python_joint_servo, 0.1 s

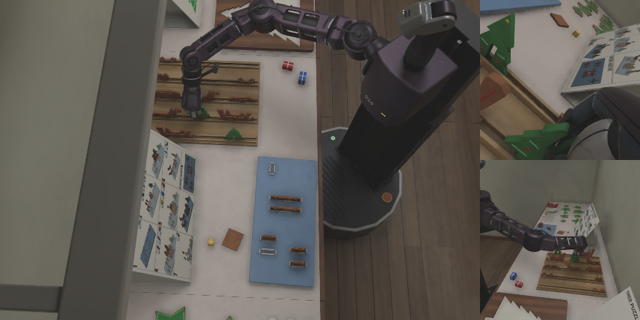R joints 65 67 -79 62 123 -58 -72, 506 -404 64, 0 0 -100, 62 78 0, 3, tips 13 31 104, 20 46 106, 5 47 104, -8 34 52, -18 33 47. Torso joints 659. Base. Camera 843 269 1485, -23 -29 -93, -80 60 0
arm.servo_j([1.132, 1.166, -1.371, 1.086, 2.149, -1.014, -1.251])
arm.gripper.move(0.003)
arm.move_thumb(0.013, 0.031, 0.104)
arm.move_index(0.020, 0.046, 0.106)
arm.move_middle(0.005, 0.047, 0.104)
arm.move_ring(-0.008, 0.034, 0.052)
arm.move_little(-0.018, 0.033, 0.047)
torso.move(0.659)
base.move(0.000, 0.000, 0.000)

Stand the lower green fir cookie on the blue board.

arm.servo_j([1.178, 1.189, -1.362, 1.123, 2.118, -1.053, -1.199])
arm.gripper.move(0.000)
arm.move_thumb(0.014, 0.042, 0.100)
arm.move_index(0.019, 0.039, 0.103)
arm.move_middle(0.004, 0.044, 0.102)
arm.move_ring(-0.008, 0.034, 0.051)
arm.move_little(-0.017, 0.033, 0.046)
